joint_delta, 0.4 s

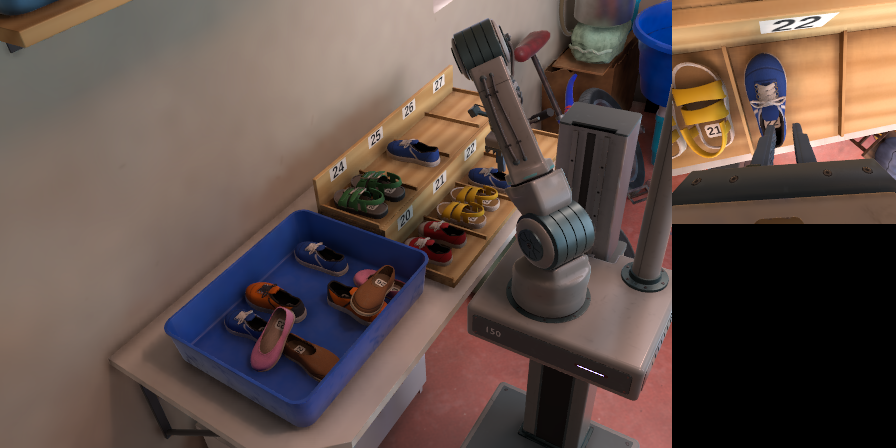R joints 116 38 -36 109 29 36 -74, -361 -286 89, -14 1 -99, -99 6 14, 22. Torso joints 609. Base. Camera 1026 307 1076, -59 -52 -61, -58 80 -12

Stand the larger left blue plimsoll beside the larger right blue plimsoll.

R433432445499442568560503 B500500500
